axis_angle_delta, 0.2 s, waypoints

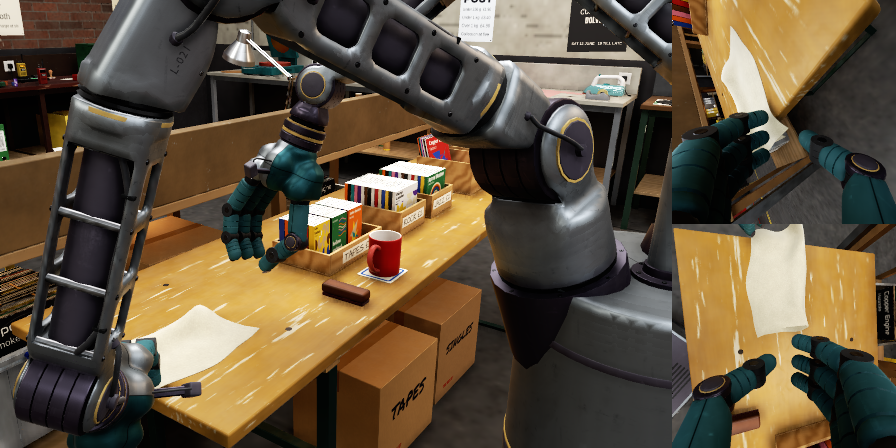R 417 546 143, 1 36 -93, 73 63 25, 25, tips 0 -28 232, 37 25 235, 0 25 234, -37 25 235. L 146 774 9, 78 -1 -63, -63 1 -78, 49, tips 0 40 232, 37 -38 234, 0 -38 235, -37 -38 235. Camera -665 612 580, 92 -19 -33, -20 -98 1

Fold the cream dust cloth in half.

right position: 0.0 0.0 0.0; rotation: -0.24 0.91 0.34 0.1; gripper: 2.5; thumb: 0.0 0.0 0.0; index: 0.0 0.1 0.0; middle: 0.0 0.1 0.0; ring: 0.0 0.0 0.0
left position: 1.2 -0.4 -0.5; rotation: 0.27 0.90 0.35 0.8; thumb: 0.0 0.1 0.0; index: 0.0 0.0 0.1; middle: 0.0 0.0 0.0; ring: 0.0 0.0 0.0
